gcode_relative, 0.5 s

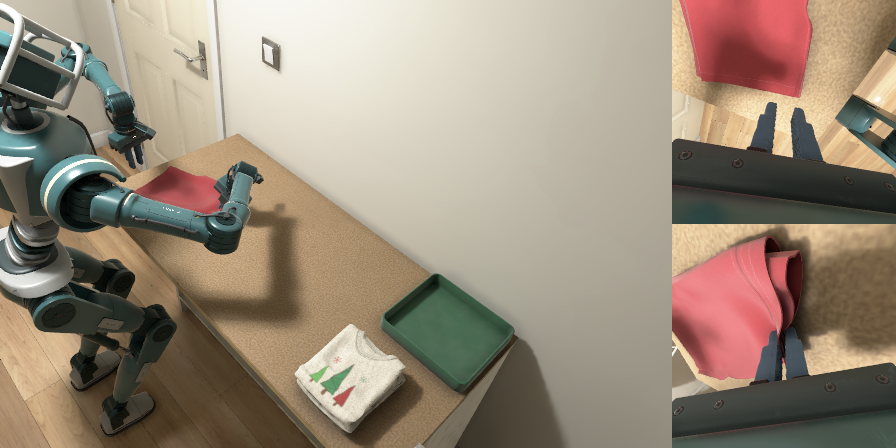R 449 -163 18, -9 46 -88, 18 -86 -47, 6. L 301 84 122, 4 0 -100, -98 -18 -4, 19. Base. Camera -229 -1213 1097, 56 48 -67, 70 -71 9

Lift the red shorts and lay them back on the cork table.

T1 G91 G1 X-3.6 Y14.6 Z55.8 A-9.4 B-1.7 C0.0 S0.0
